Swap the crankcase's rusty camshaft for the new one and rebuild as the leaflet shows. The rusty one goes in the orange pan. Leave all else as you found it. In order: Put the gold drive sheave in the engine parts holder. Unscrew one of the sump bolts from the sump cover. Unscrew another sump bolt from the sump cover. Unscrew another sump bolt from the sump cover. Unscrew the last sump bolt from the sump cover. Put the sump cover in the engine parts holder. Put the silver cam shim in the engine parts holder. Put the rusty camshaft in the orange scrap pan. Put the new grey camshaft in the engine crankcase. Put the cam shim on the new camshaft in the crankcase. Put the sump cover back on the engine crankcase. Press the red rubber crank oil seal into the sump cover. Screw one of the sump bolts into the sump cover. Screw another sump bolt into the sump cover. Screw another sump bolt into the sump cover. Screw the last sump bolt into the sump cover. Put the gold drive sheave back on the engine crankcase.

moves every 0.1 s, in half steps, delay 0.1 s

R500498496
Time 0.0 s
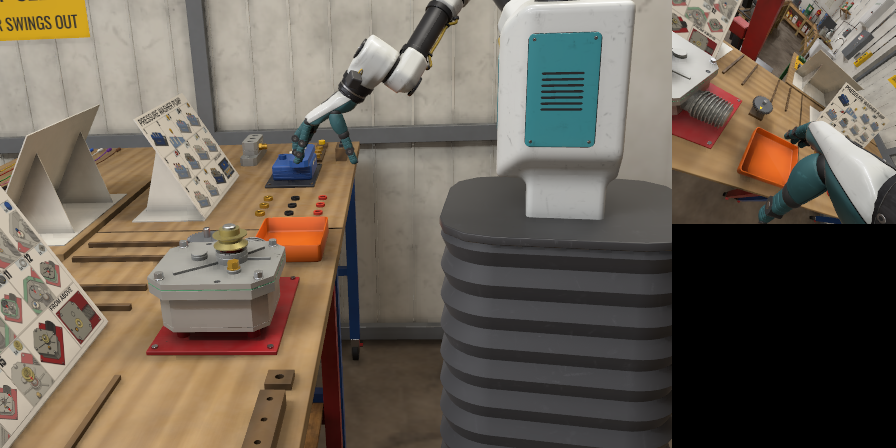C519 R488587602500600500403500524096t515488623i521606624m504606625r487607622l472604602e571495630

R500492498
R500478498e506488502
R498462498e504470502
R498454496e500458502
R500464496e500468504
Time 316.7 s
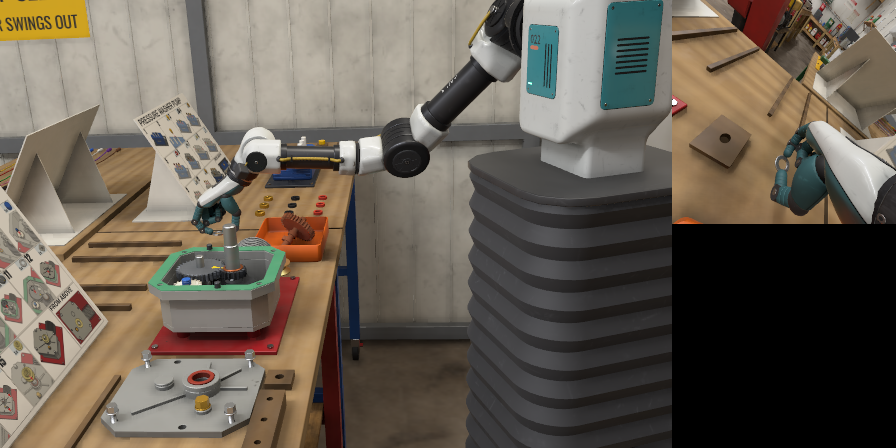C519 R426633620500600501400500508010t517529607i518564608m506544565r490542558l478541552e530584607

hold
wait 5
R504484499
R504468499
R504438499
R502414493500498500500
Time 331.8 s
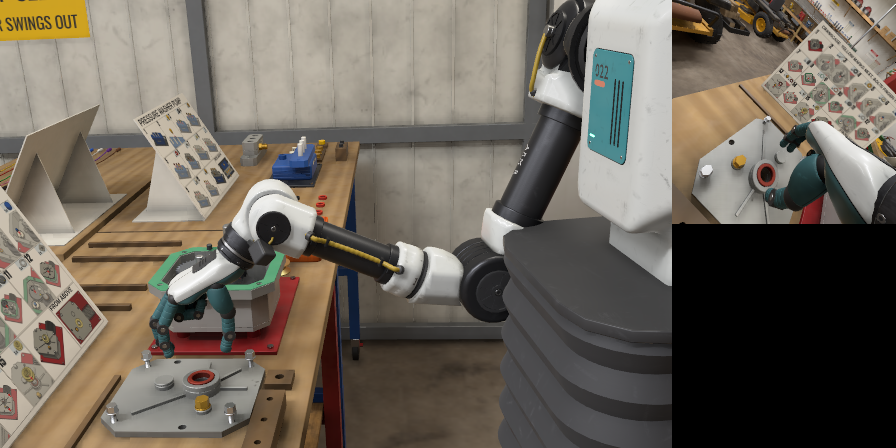C519 R443621472492600499402492484063t515508625i523586625m506586626r490540566l478539559e545600472

hold
hold
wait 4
R501504497
R501516497
R503536496
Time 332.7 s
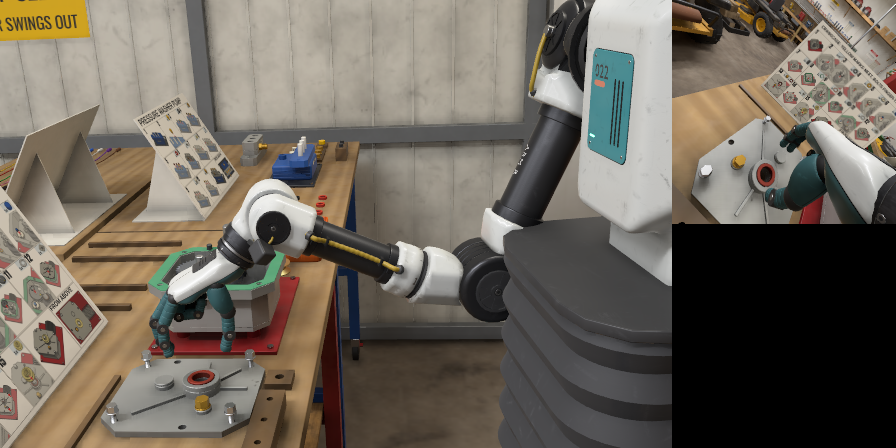C519 R443621472492600499402492484063t515508625i523586625m506586626r490540566l478539559e545600472

R501548497
R501552497500498500500
R501546497
R504536498
R502524499
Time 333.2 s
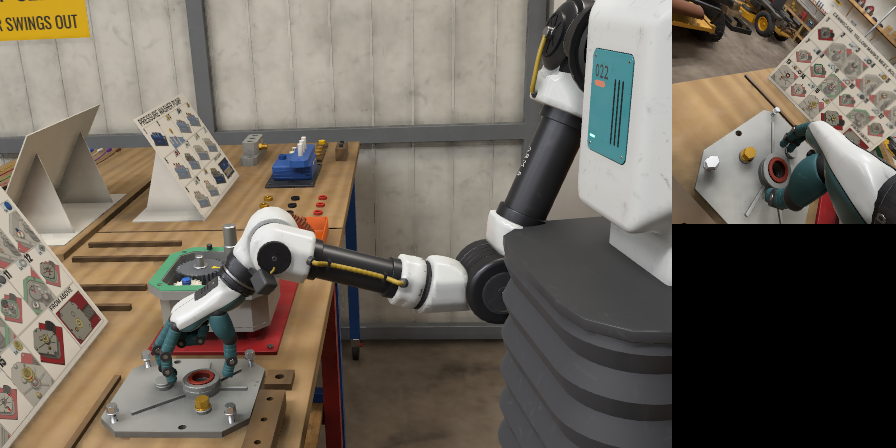C519 R443633472493600499402493483063t515508625i523586625m506586626r490540566l478539559e547601473

R501510497
R501502497
hold
hold
Rt501504500i500494501m500495500
Ri500494500
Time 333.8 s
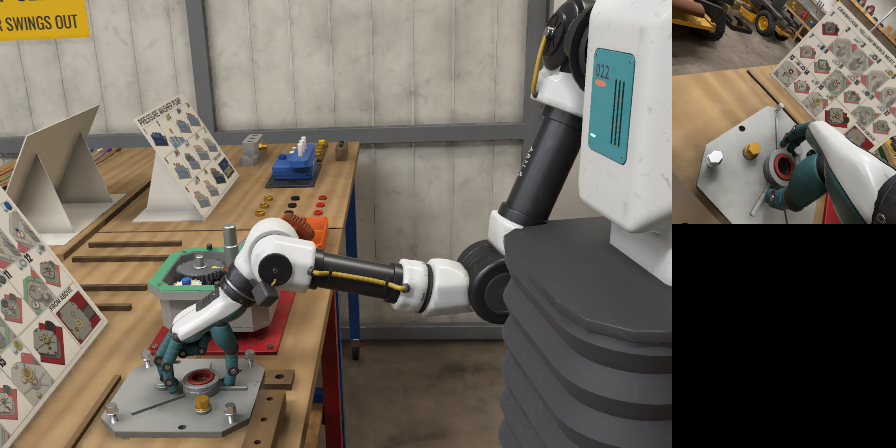C519 R443636472493600499402493483062t514508625i523584625m506585626r490540566l478539559e548602473

Rm500495500
Rt501505500i500495500m500494500
Ri500495500m500494500
Ri500495500m500494500
Rt501505500i501500500m500500499
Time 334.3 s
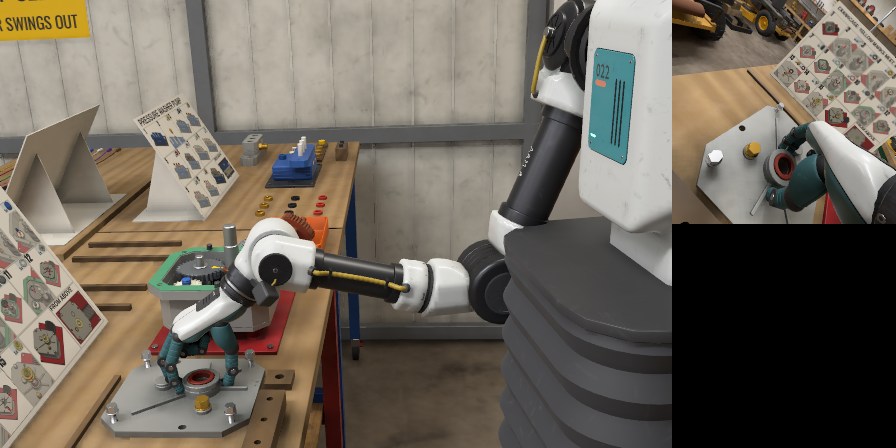C519 R443636472493600499402493483053t514509624i523577625m506578626r490540566l478539559e548602473

Ri500501500
Rt501506500
hold
Rt501506500
hold
Rt502508500i500497500m500497500
Rt503524496i499489498m500489497r500501498l501500498
Rt505538490i498481496m499482495r500500497
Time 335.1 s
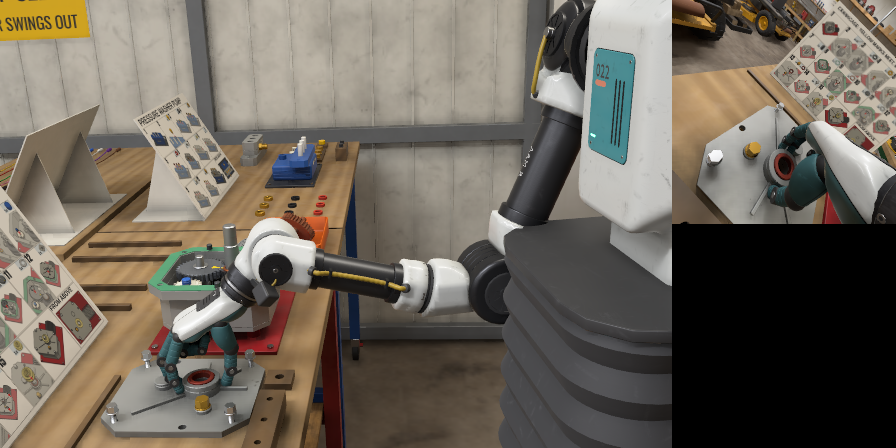C519 R443636472493600499402493483050t513513624i524578626m506579625r490540566l478539559e548602473

Rt505542487i498479495m499480494r500500497l501500497
Rt505543486i498477495m499479494r500500497
Rm500478493r500500497l500500498
Rr500500497l500500498
Rt505543485i498478494r500500497l500501498
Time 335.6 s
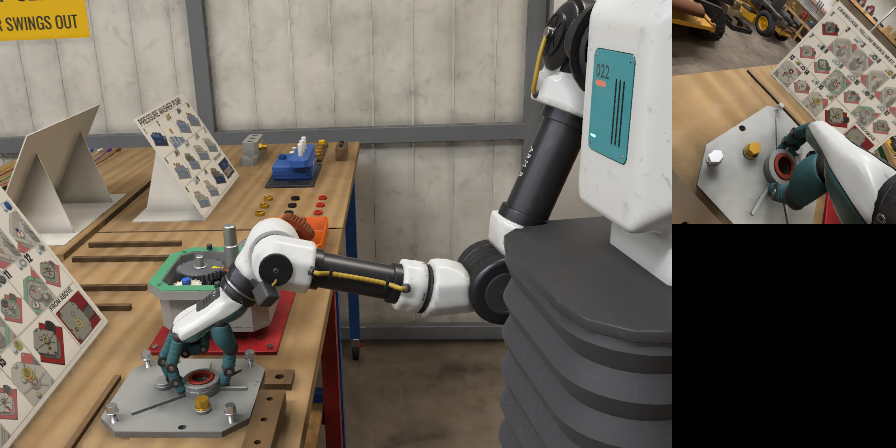C519 R443636472493600499402492483045t514516624i524575625m505576625r490540562l479540556e548602473

hold
Rr500501497l500501498
hold
hold
Rr500501499l500501498
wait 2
R501496497503502501500r499501499
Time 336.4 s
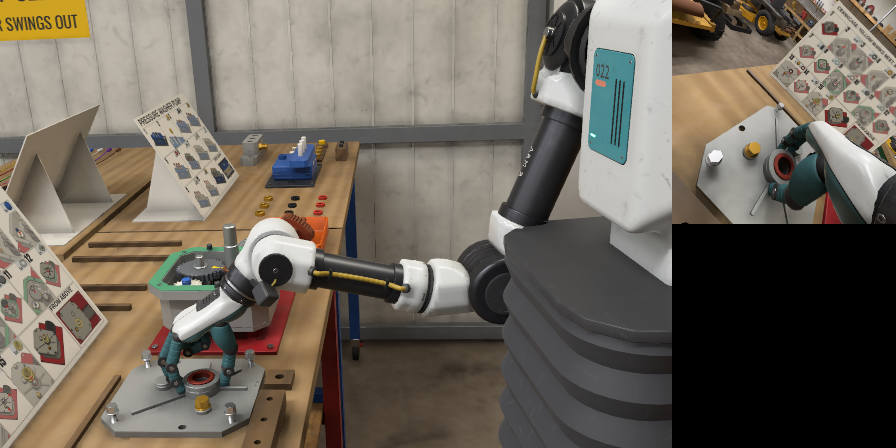C519 R443636472493600499402493483045t514516624i524575625m506576625r490542557l478542551e548602473

R502490495504502503500
R502484495504502505500
R502478495504502505500t504539488i497480495m500480494r500501500
R501466497t505543485i497478494m500478492
R501456497502502504500
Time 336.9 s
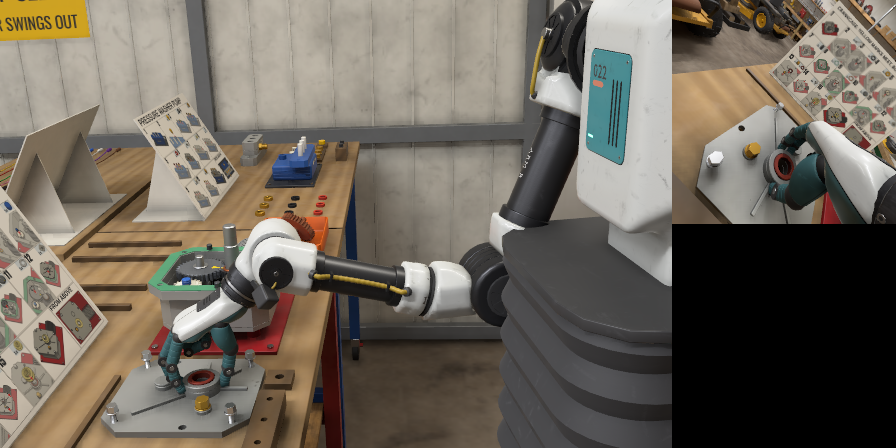C519 R443635472492600502402492484045t513516624i524575625m507577626r490543556l478542551e549602471

R499454498m499478492
R501456497
R502466499
hold
hold
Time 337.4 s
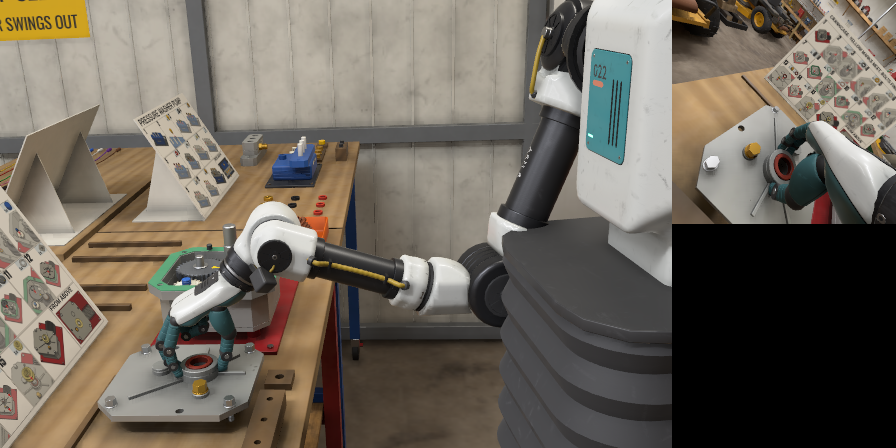C519 R443628472491600502401492485045t513516624i524575625m507577626r490543556l478542551e548601470

hold
R501488497500500504500
hold
hold
R504488498
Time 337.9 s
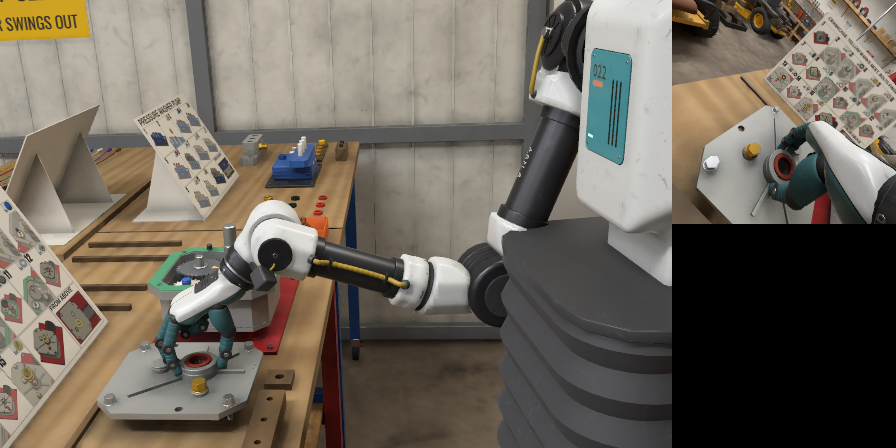C519 R443628472491600502402491485045t513516624i524575625m507577626r490543556l478542551e548601470

hold
hold
hold
hold
hold
R503480496
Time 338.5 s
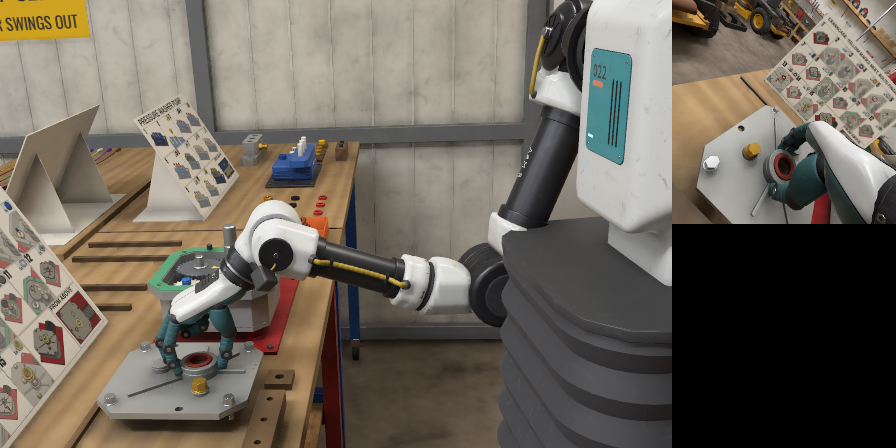C519 R443628472491600502402491485045t513516624i524575625m507577626r490543556l478542551e548601470

R503468496
R501448497
R502430499
R504406498
R503388496
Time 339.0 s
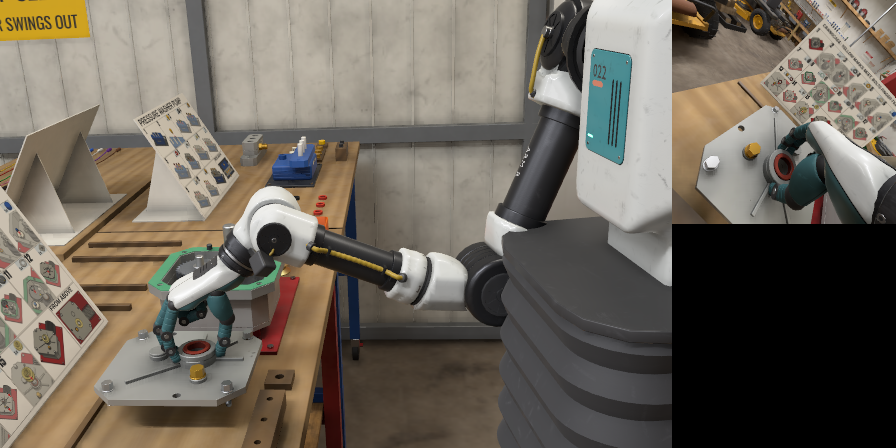C519 R443621472490600502402491485045t513516624i524575625m507577626r490543556l478542551e546601470

R503376496
R502370499
R504372509
R506380526
R511412559
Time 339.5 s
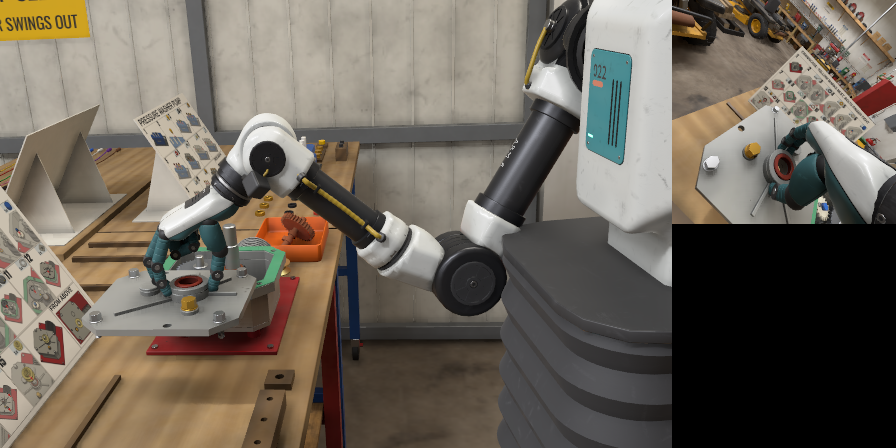C519 R443595472490599502402491485045t513516624i524575625m507577626r490543556l478542551e535595468

R513450591
R517480614
R518490620
R517490618
R515490615
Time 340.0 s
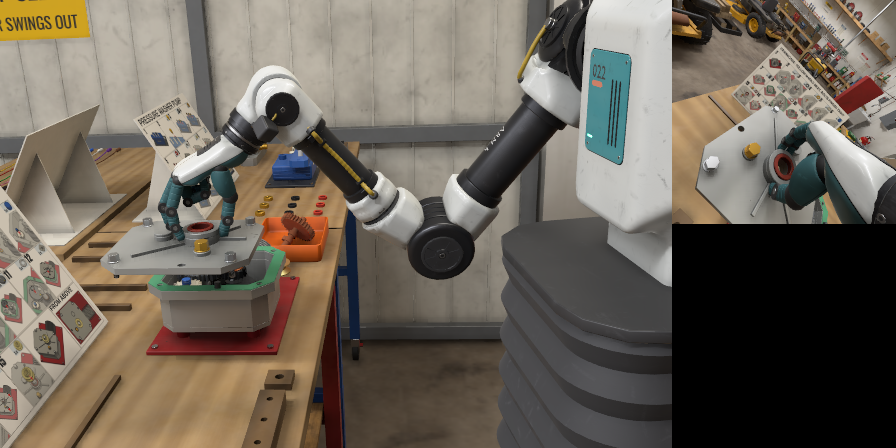C519 R445585494490600502402491485045t513516624i524575625m507577626r490543556l478542551e532592497

R514488608501500502500
R514490604
R513488591
R510490573t506543485
R508488549
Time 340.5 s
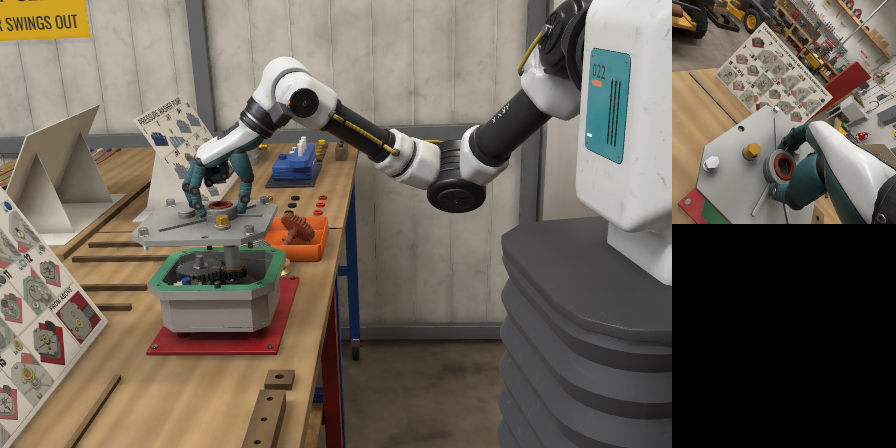C519 R448585521491600502402491485045t513516624i524575625m507577626r490543556l478542551e546578533

R507488528
R503488512
hold
hold
R503488496
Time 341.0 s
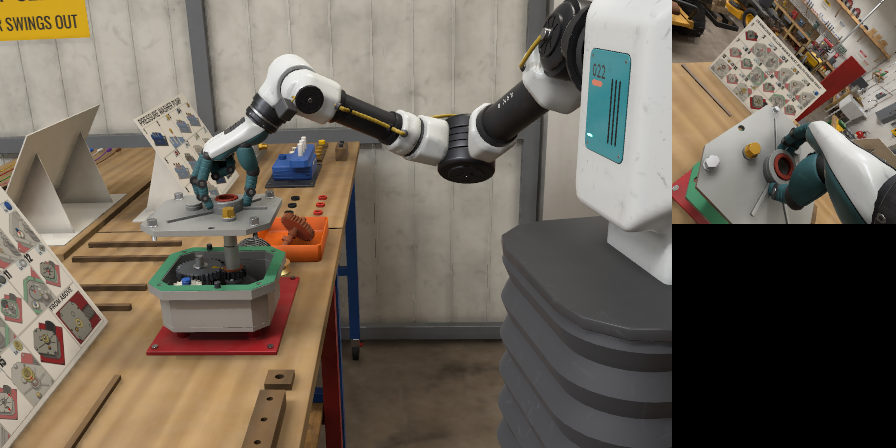C519 R449585529491600502402491485045t514516624i524575625m506577626r490543556l478542551e550571541

hold
hold
hold
hold
hold
hold
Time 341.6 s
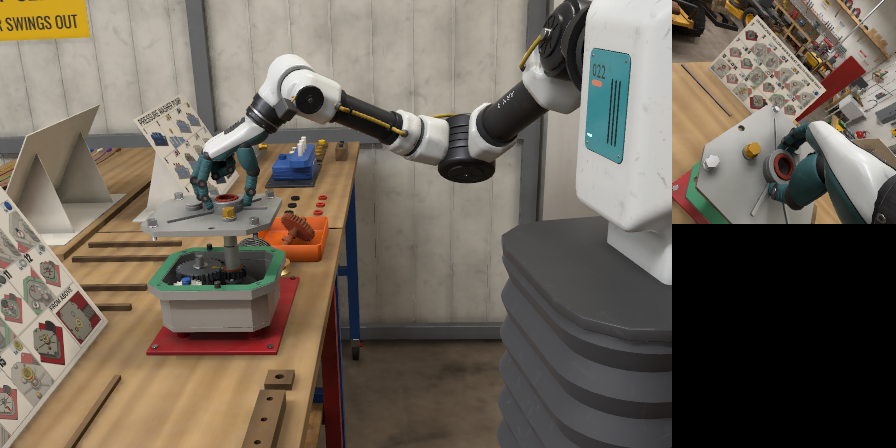C519 R449585529491600502402491485045t514516624i524575625m506577626r490543556l478542551e550571541

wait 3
R503496496
R503504496
R504516498
R502522499
R501528497
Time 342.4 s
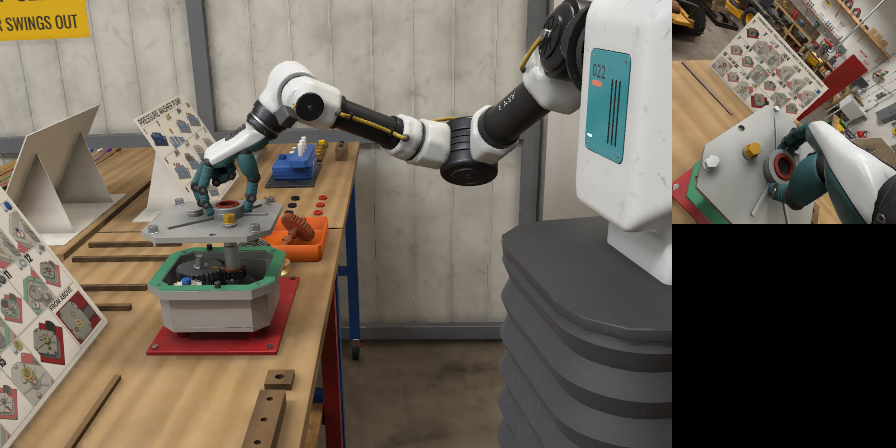C519 R449590529491600502402491485045t514516624i524575625m506577626r490543556l478542551e552573540

R503530496
R503532496
R503530496
R503524496
R503516496
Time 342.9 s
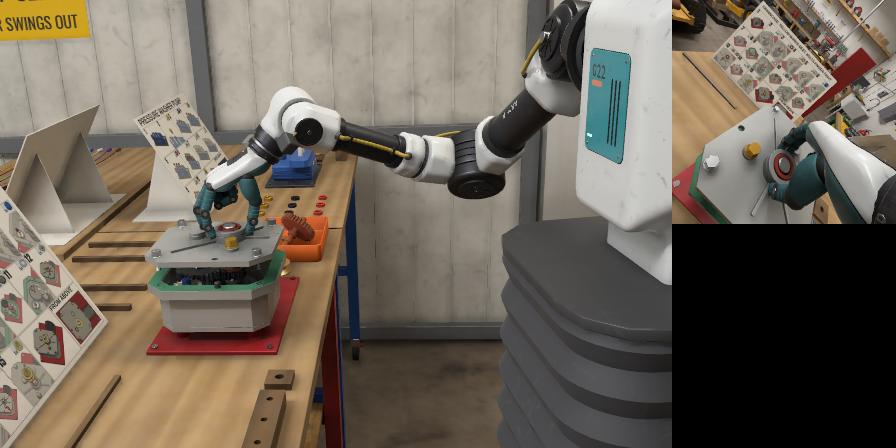C519 R449599528491600502402491485045t514516624i524575625m506577626r490543556l478542551e553577538

R504504498
R504494498
hold
R504488498501500502500
hold
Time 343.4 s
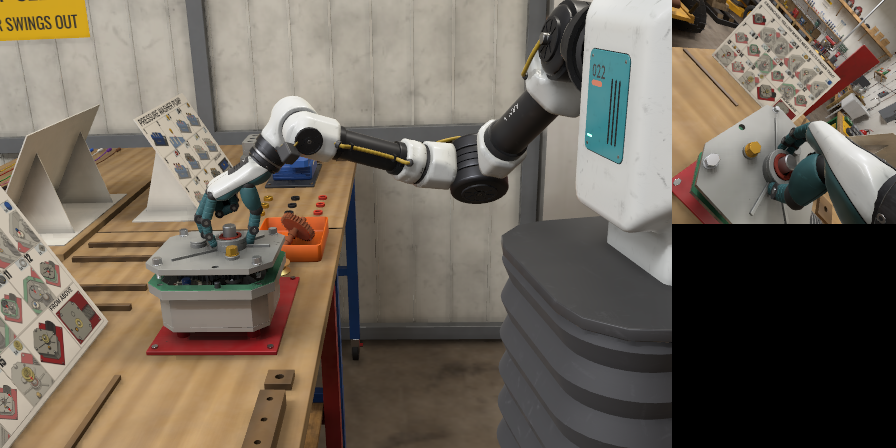C519 R449602529491600502402491485045t514516624i524575625m506577626r490543556l478542551e554578536

hold
hold
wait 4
R504494498502498504500
R504498498504496503500
R504504498
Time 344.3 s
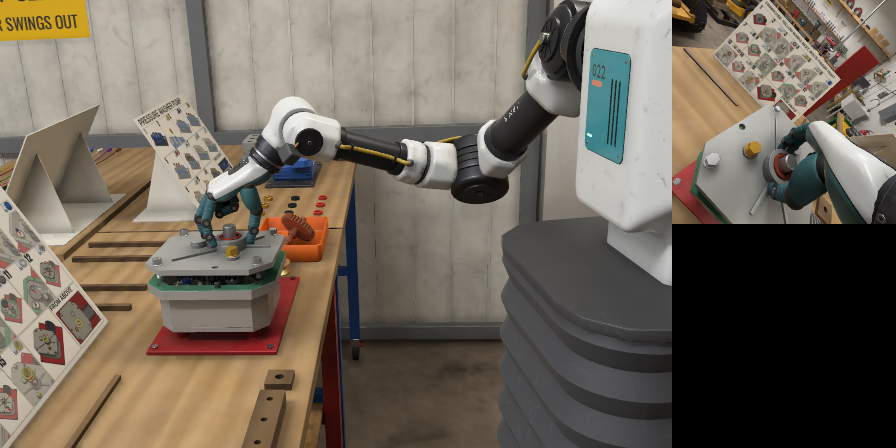C519 R449602529490599503402491484045t515516624i524575625m506577626r490543556l478542551e554578536

R502506499
R502508499
R504506500
R504500500t503543485m499478491
hold
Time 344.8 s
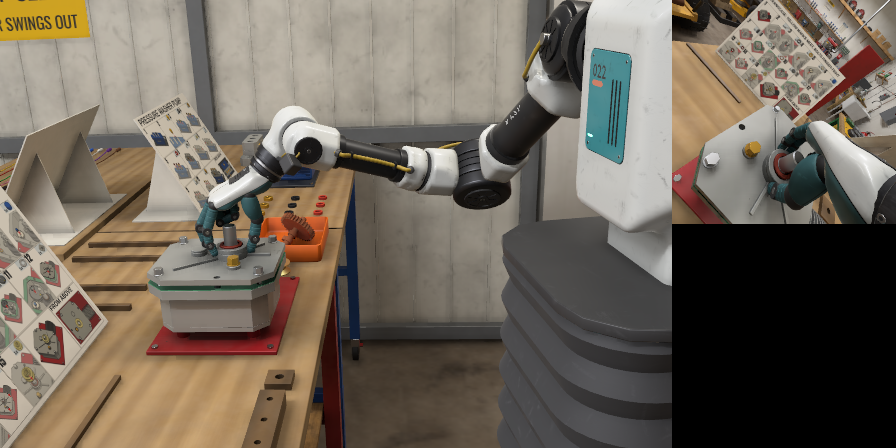C519 R449606529490599504402491483045t515516624i524575625m507577626r490543556l478542551e555580535

hold
hold
R502492499
R502496499
R502498499
R503498501
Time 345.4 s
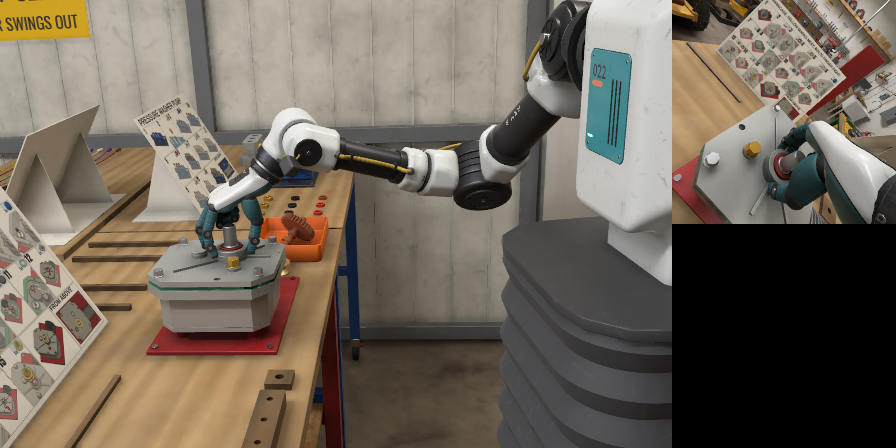C519 R449607529490599504402491483045t515516624i524575625m506577626r490543556l478542551e555581534

R503496501
hold
hold
R503500501502500499500t501523495i499489498m500488496
R503498501t500501500i500500501m500499500
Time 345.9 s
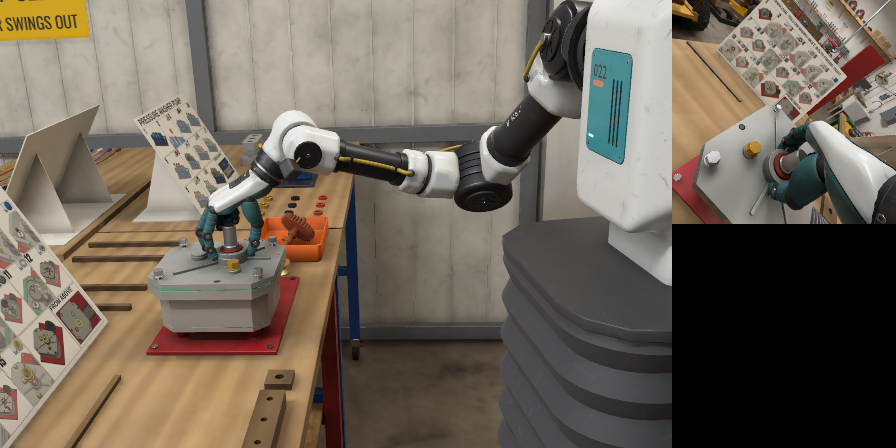C519 R449608529490599504402491483045t515516624i524575625m506577626r490543556l478542551e555581534

R504496500t500498500i500502500m500502500
Rt500496500i500504500m500504500
R504498498t500492499i499508499m500508499r500499502l500499501
R503496496t500495499i499507499r500500504l501497503
R501488497499500498500t500499500i499502500m500501500r500499504l500499504
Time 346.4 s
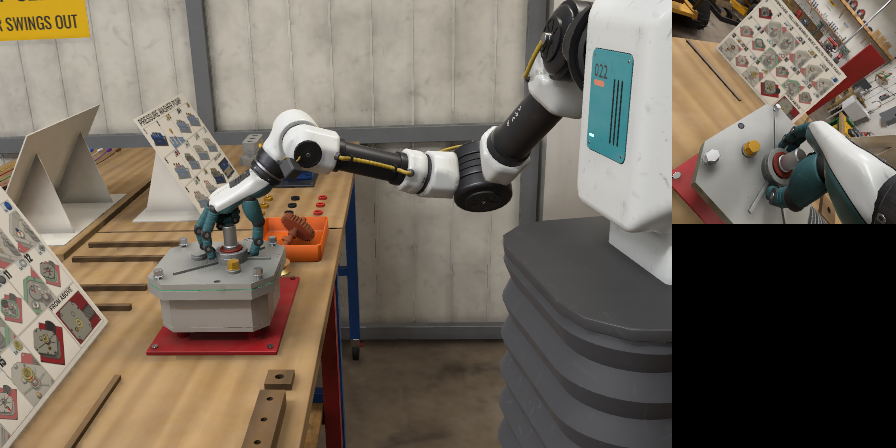C519 R449607529490599505402491483059t515509624i524583626m506584625r490542557l478541551e555581534

R501478497497498495500t500502500r500497504l500499503
R499464498496494491500t500503501i500498500r500498504l501499505
R499454498494492487500m500499500r500499505
R499456498496494487500r500501503l501500504
R499468498497496490500r500500502
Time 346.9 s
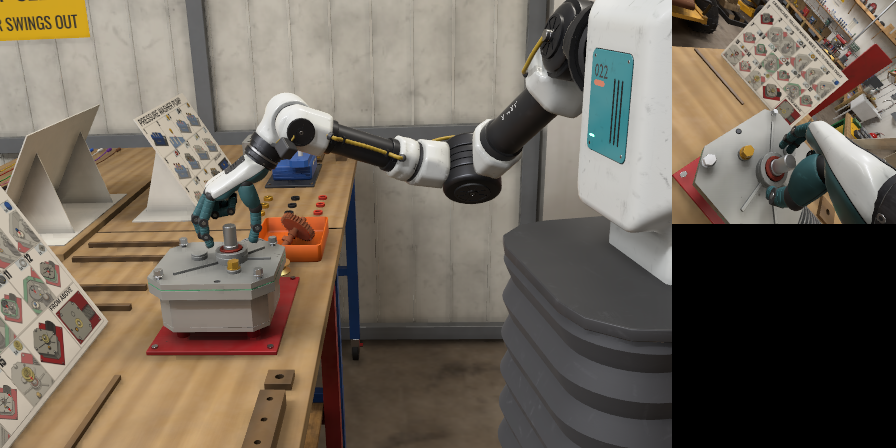C519 R449600529498600501402498479057t515511625i523583625m506583626r490540565l479539559e549577536

hold
R501492497
hold
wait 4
R499498498
hold
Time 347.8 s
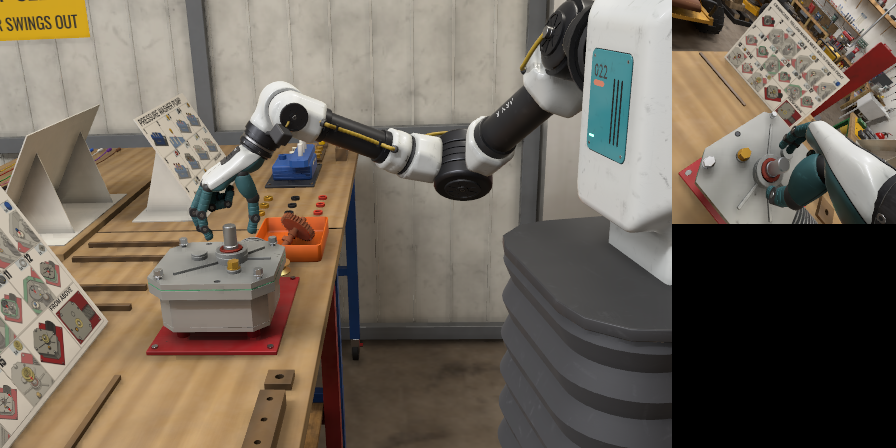C519 R449598529500600500402500478057t515511625i523583625m506583626r490540566l479539560e547576535

hold
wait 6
R504498498499500503500t500504500i500495500m500495500
R504498498499500507500t500511500i500488500m500488500
Rt500511500i500488500m500488500
R501500497t500511500i500488500m500488500
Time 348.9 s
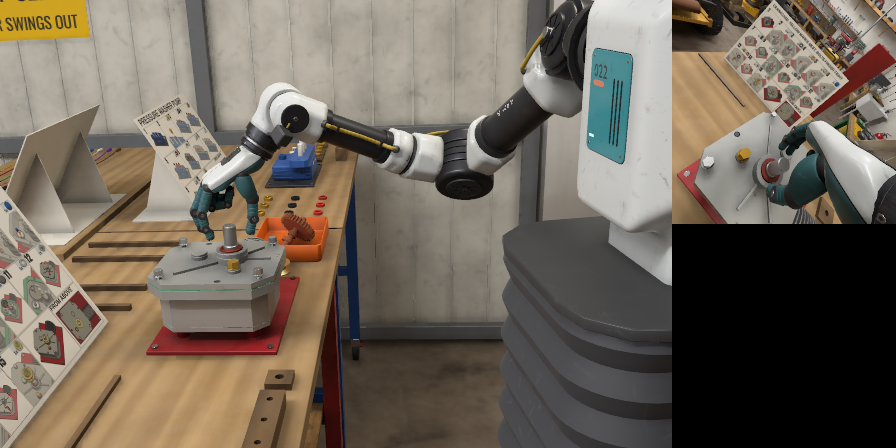C519 R449598529498600500402498478047t515515625i524577625m506577626r490540566l479539560e549576536

R501502497498500501500t500504500i500495500m500494500
R501504497t500504500i500496500m500496500
R502504499t500503499m500498499
R501506497t501511497i500495499m500494498r500500499l500500499
R501506497t500505499i500498500m500498499r500501500
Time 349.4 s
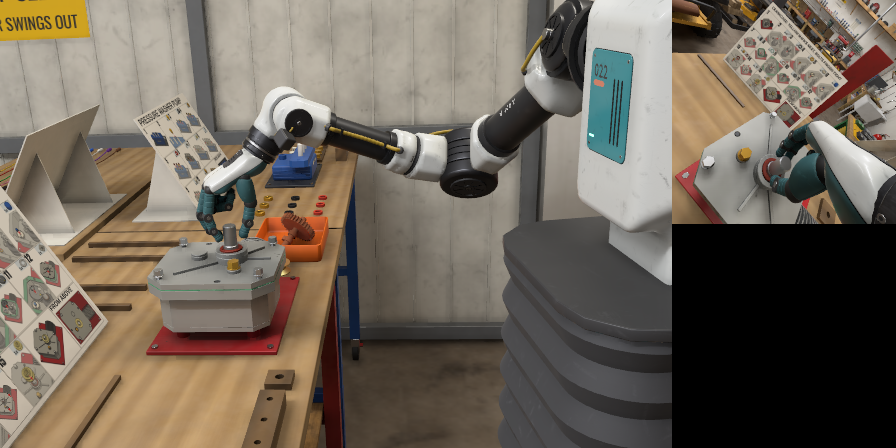C519 R449600529497600499402497478023t515527624i524565625m506565625r490540566l479539560e550576537

R501506497t501508498i499496499m500497499r500501498l500500498
R501506497t500498501i500502500m500503501r500500501l500500501
R501506497t500497501
R501508497t499496501m500503501
R501508497t500498501
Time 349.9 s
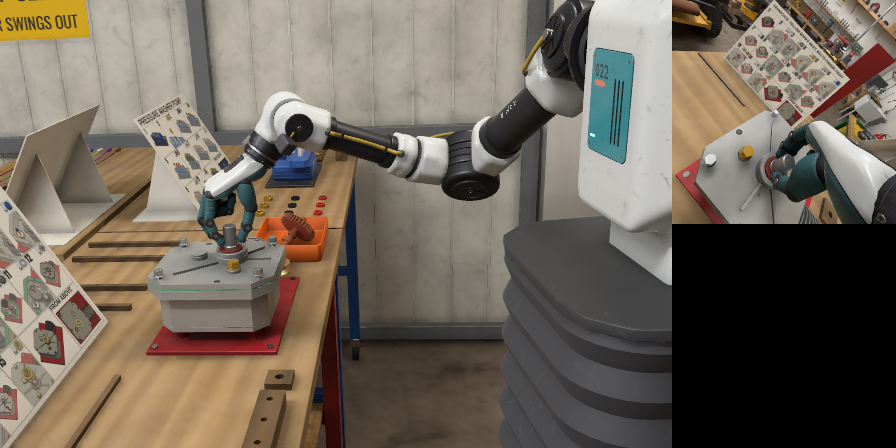C519 R449602529497600499402497478020t515529624i523564625m506565625r490540566l479539559e550577536

R501508497t500500501
R501508497t500501500
R502510499
R502512499
R501514497m500499500
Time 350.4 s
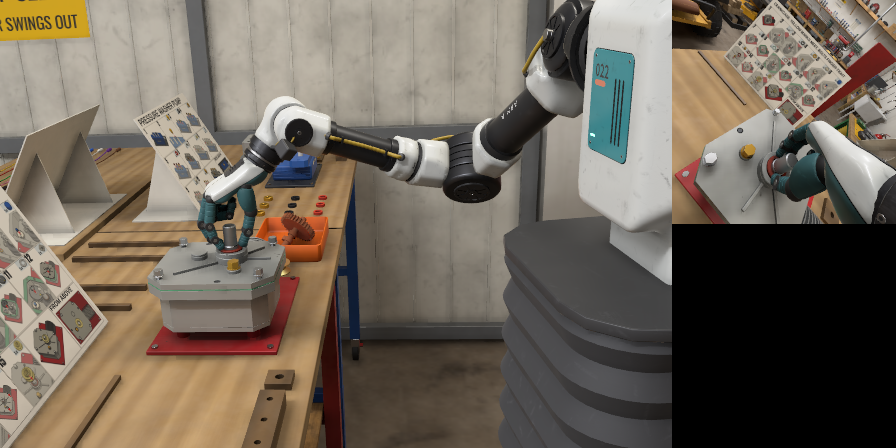C519 R449603529496600499402496478023t515528625i524565625m506566625r490540566l478539560e551578535

R499516498m500499500
hold
hold
R499508498t500494500i500507501m500506501
R499496498t500490499i500509500m500510500
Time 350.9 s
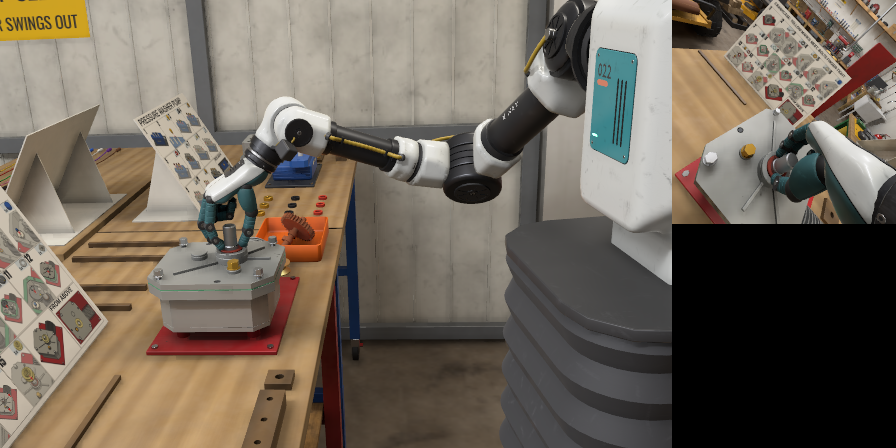C519 R449603529496600500402496478023t515528624i524565625m506566625r490540566l478539560e550578535

R499472498501500497500t500489499m500512500
R499444498501500497500t500491500m500507500
R500426496501500497500t500498500i500501500m500501500
R502428495501500497500t500501501m500498500
R502442495501500497500
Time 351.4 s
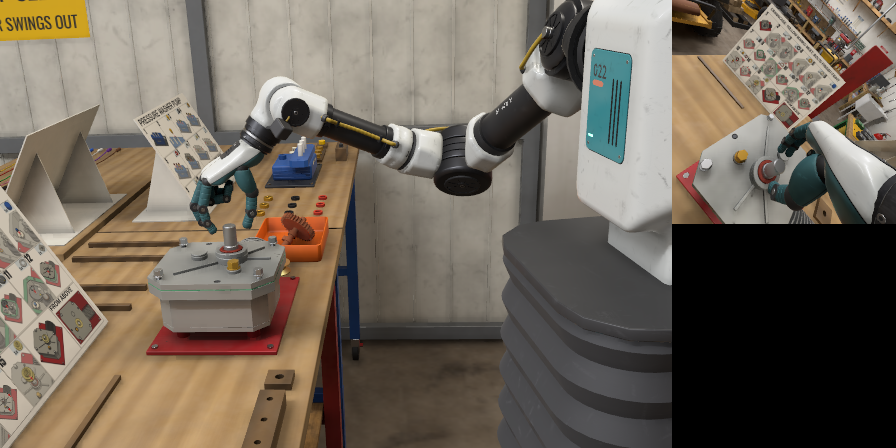C519 R448594529499600500402499478043t515517624i524574625m506576625r490540566l478539560e548575537

R501460497501500497500t500502500
Rt500501500
R502492499
hold
hold
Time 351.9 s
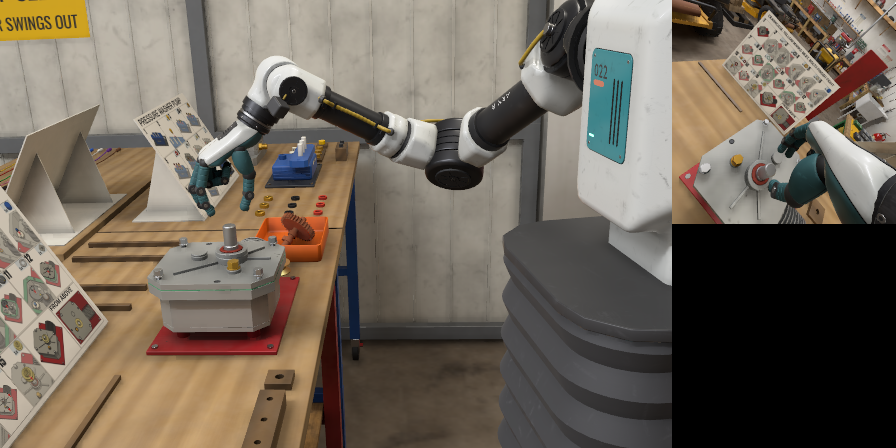C519 R449588529500600500402500478040t515519624i524574625m506575625r490540566l478539560e545572537

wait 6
Ri500501500m500499500
Rt500494501i499508502m499490495
Rt500483502i496520502m499479482
Rt500474500i494523500m499472463
Rt500476497i494521496m500481459
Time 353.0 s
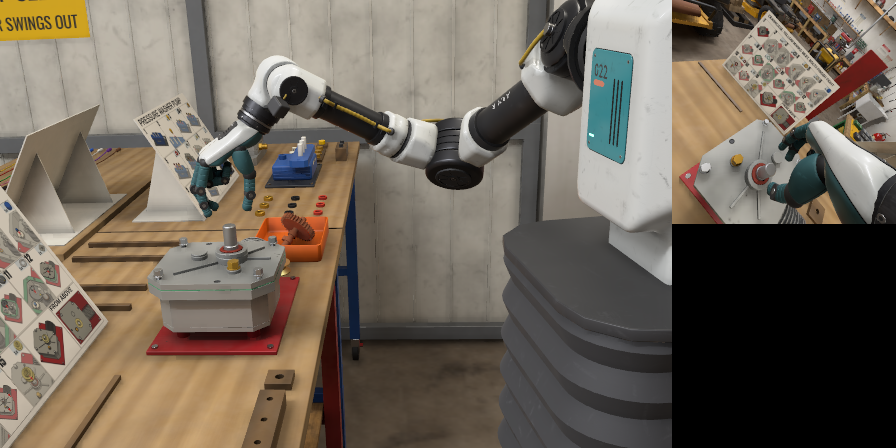C519 R449588529500600500402500478047t515512626i522584627m506563618r490540566l478539560e545572538

Ri497512497m501492475
Ri497506498m501498490
Rm501500495
Ri499500500
R497498495504498500500t500516502i500490502
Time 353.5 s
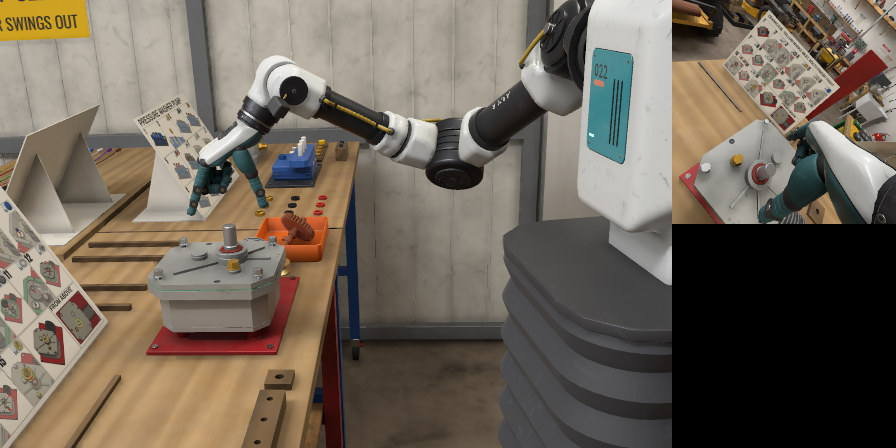C519 R449588529500600500402500478071t515488623i515606624m506543577r490540566l478539560e545572538

R489502487511494504500t500518502i500488502
R473508475519486507500t500515501i500486501
R456518463524478508500t500510500i500489500
R436526449527468509500t500512500i500490500
R416534436530458512500t500513500i500490500
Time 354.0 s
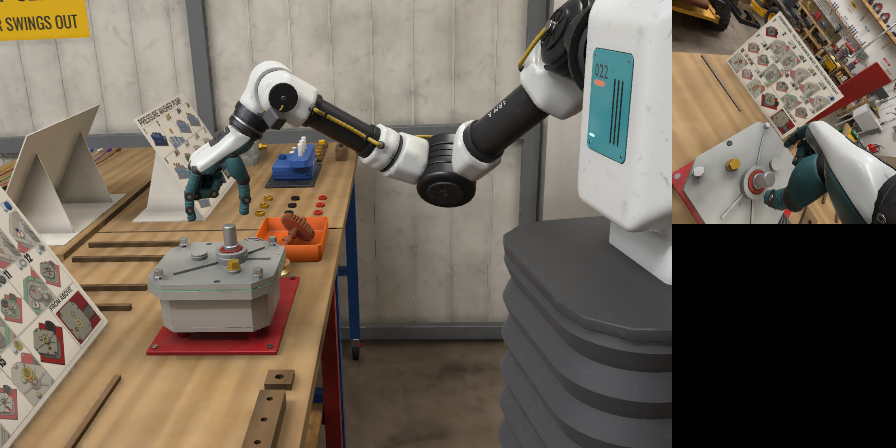C519 R444590526496599510404499470044t515507625i515589626m507544575r490540566l478539560e539578528

R413536433528456511500t500511500i500489500
R423536441520460510500t500509500i500489500
R442532457512468507500t500508500i500488500
R466526474507480505500t500502499i500495499m500500499
R483516488502490504500t502516496i502482496m500500497r500500498l500500498
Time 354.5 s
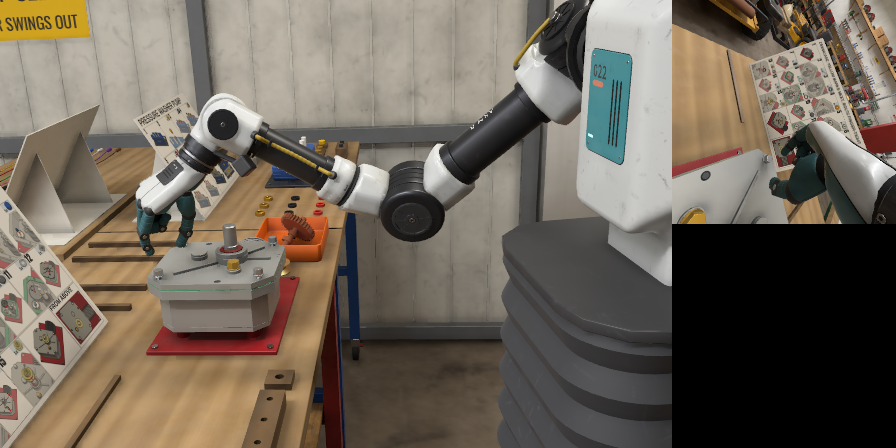C519 R423599512482595525420501440017t515524625i515570626m507544575r490540566l478539560e522581503

R495506494501496502500t500504499i500495499m499500500r500500499l501500500
Rt501516496i502484496m500500499r500500498l501500498
Rt499497501i499502501m500500501r500500501l500500501
Rt501509497i501491497m500500499r500500499l500500499
Rt499491503i498510503m500500501r500500501l500500501
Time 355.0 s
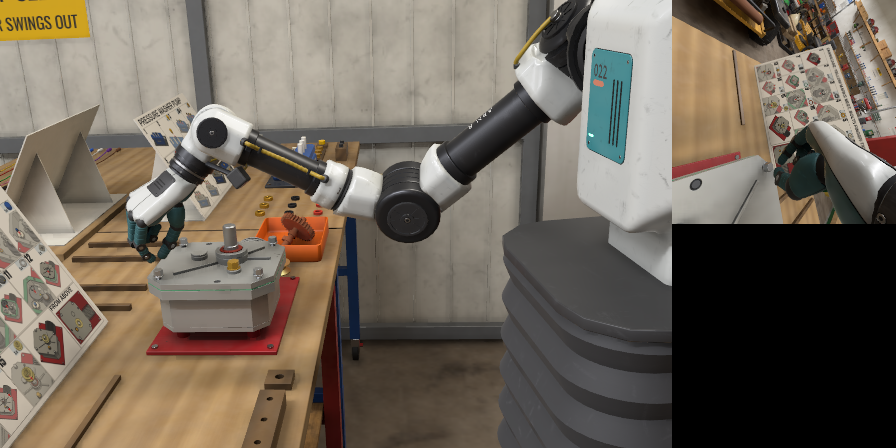C519 R422601511480595525422501437000t516537622i517556623m506544573r490540565l479539559e521581502

Rr500500501
R504496500
hold
R504496500
hold
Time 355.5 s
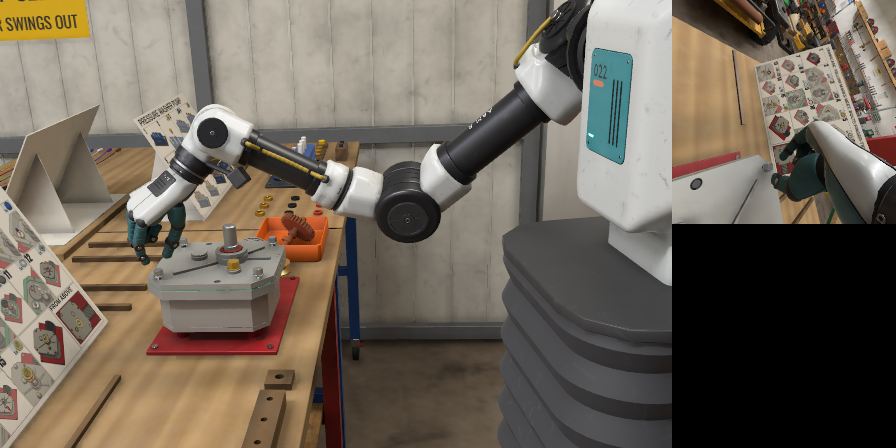C519 R422601511480595525422500437011t515528625i515565626m506544574r490540566l479539559e522581502

hold
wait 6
R501508497
R501520497
R504528498
R504524498
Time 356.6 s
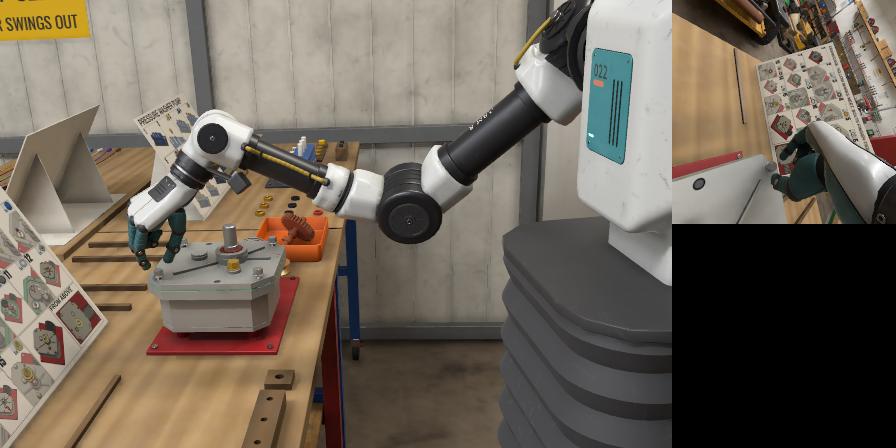C519 R422605511481595525422500437011t515528625i515565626m506544574r490540566l479539559e522582502

R504514498
hold
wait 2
Rt501507500i501494500
R502496499498502501500
R502496499498504501500t500507500i500494500
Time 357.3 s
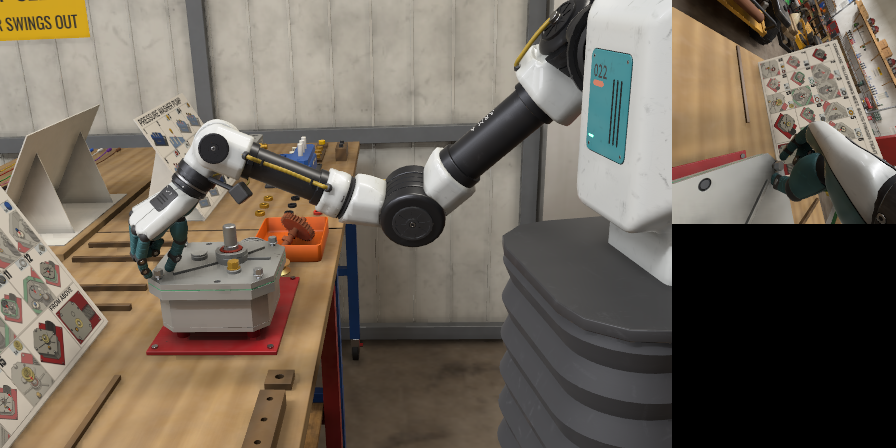C519 R422607511481595525422500437009t515529625i515564626m506544574r490540566l479539559e523582502

R502496499500504500500t500506500i501494500
R503496496500504500500t499502499i500497499
R501496497500504500500t500507497i501491497m500500499r500500499l500500499
R502498499499506498500t501514494i502485494m500500497r500500497l500500497
R502496499496514497500t502518493i503482493l501500497
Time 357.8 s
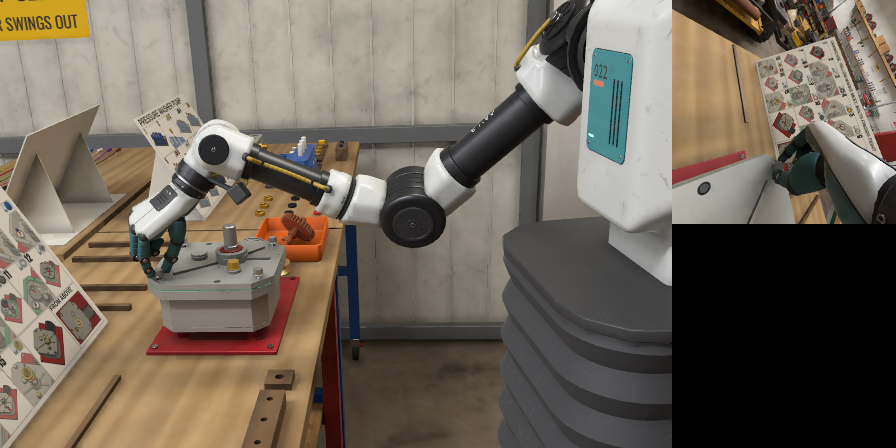C519 R422607511481595525420500440002t515535625i516559626m506544574r490540566l479539559e523583502

R502494499491534495500m500500497r500500497
R499494498483558493500t502517494m500500497r500500497l501501498
R498494501472584491500m500500497l501500498
R499494503463600493500m500500497r500500497l500500498
R500494504457608498500m500500497l500500498
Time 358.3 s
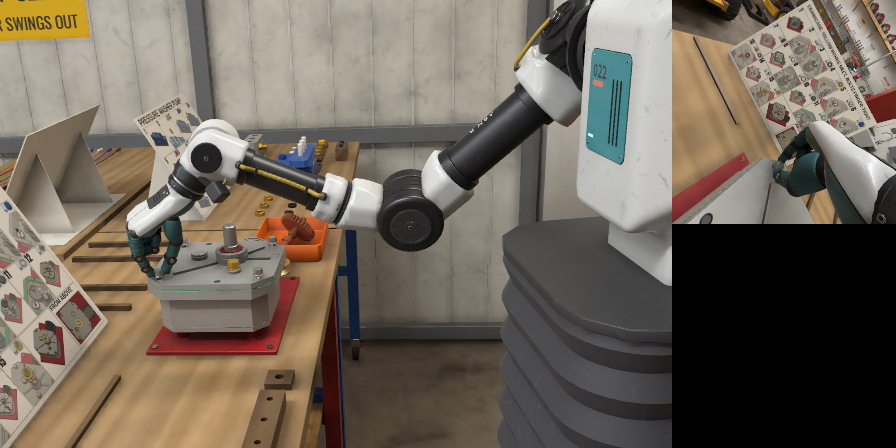C519 R422607512494598518404499472000t515536624i516558626m507544569r490540561l479540555e522583497

R503496505456612506500m500500497r500501497l500500498
R506496504457612516500
R508496503462612523500t503517494m500500497r500501498l500501498
R509498500468612526500
R510498497477612526500
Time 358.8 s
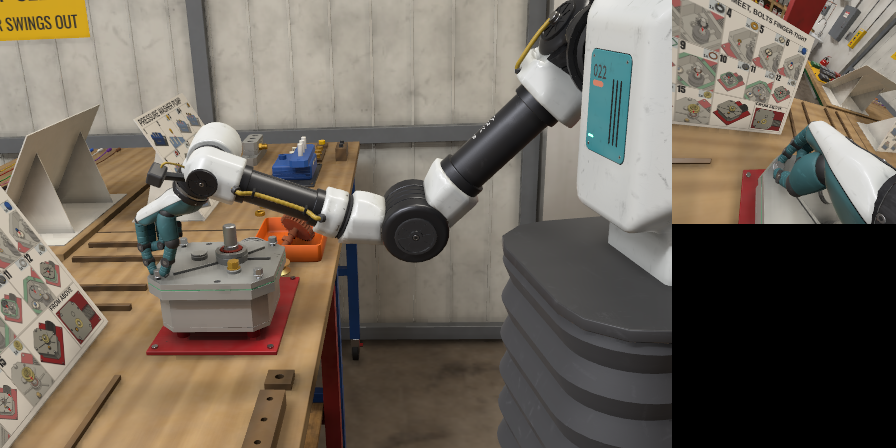C519 R422607512488598487420499560000t514536624i516558626m507544565r490541558l479540552e523586492

R508498494485612525500m500501499r499501499l500501499
R506498490492610521500
R504496489498606514500
R502496490500596509500t504517494r500502499
R501496493502576504500
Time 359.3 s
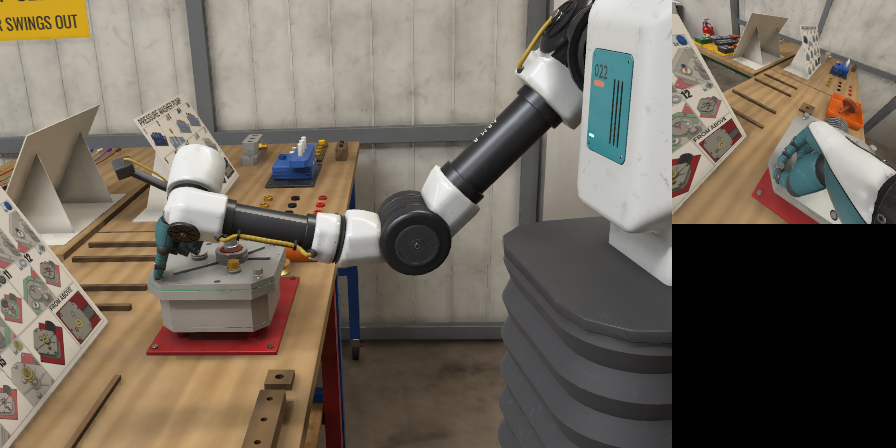C519 R422608512461592500500500600001t514536624i516558626m507545563r490542556l478541551e519583478

R499496494500554500500
R500496496499528498500
hold
hold
hold
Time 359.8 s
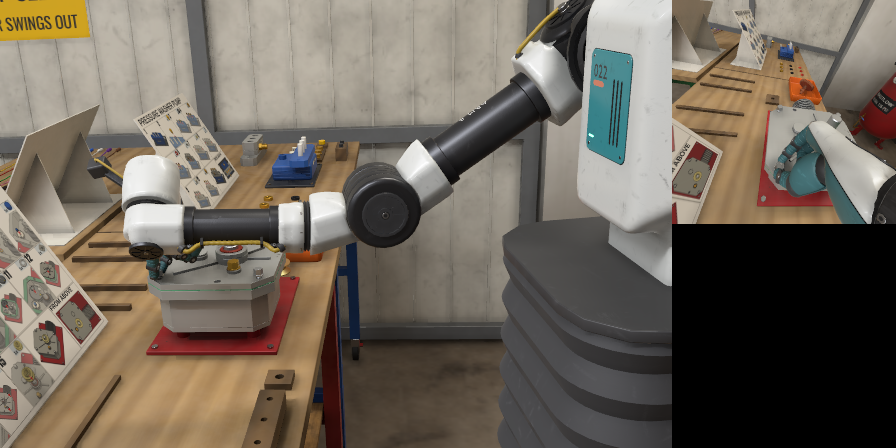C519 R422608511463592516540500592001t514536624i516558626m507545563r490543556l478541551e509572473

Rt502509497i501491497
Rt499500500i500499500
R502494499501492502500t500498500i500502500
R503496501501480502500t500496500i499504500
R505498502500454500500t501493500i499505499m500500502r500499502l500499501
R504498505499430498500m500498506r500496504l501498505
